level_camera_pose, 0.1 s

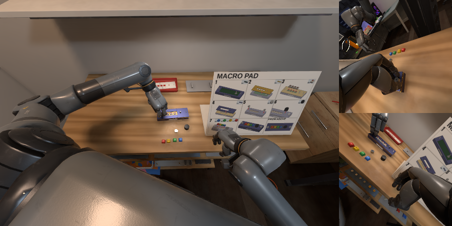R 212 543 188, 1 100 -5, -16 6 99, 31, tips 17 23 123, 26 71 125, 6 71 125, -13 40 67. L -58 553 376, 5 100 6, -66 -1 75, 14, tips 17 -32 123, 25 -62 125, 6 -62 124, -13 -40 65. Head 22 56. Camera 596, 0 83 56, 100 0 0
R553636297501600495484506599031t500500500i500500500m500500500r500500500 L485638344505600506434499575014t500500500i500500500m500500500r500500500 E500500

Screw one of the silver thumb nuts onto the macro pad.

R553636297501600495484505599031t500501500r500499499 L485638344505600506410502544014r500500502
